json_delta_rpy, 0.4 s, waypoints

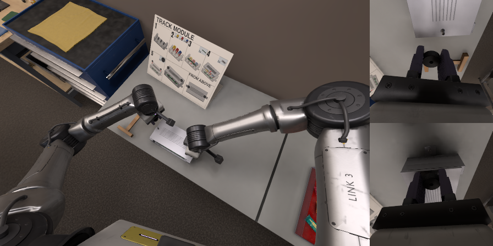R 345 3 80, 0 0 -100, -98 18 0, 28. L 429 209 113, 1 1 -100, -86 51 -1, 29. Base. Head 14 69. Camera 214 14 711, 35 9 -93, 25 -97 0

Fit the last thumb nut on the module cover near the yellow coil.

{"right": {"rotation": {"roll": 0.1, "pitch": 0.1, "yaw": 0.0}, "grip": 0.21}, "left": {"position": {"x": -27.9, "y": -17.3, "z": -12.9}, "rotation": {"roll": -0.1, "pitch": 0.5, "yaw": 2.5}, "grip": 0.21}, "base": {"forward": -0.1, "left": -0.2, "turn_left": 0.0}}
